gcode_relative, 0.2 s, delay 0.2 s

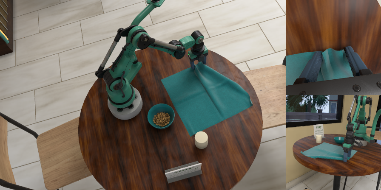R 187 314 761, 0 0 -100, 60 80 0, 44. Camera 560 -387 1866, -39 35 -85, 84 52 -17

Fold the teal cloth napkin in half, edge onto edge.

G91 G1 X0.5 Y1.1 Z0.0 A0.0 B0.0 C0.0 S12.6
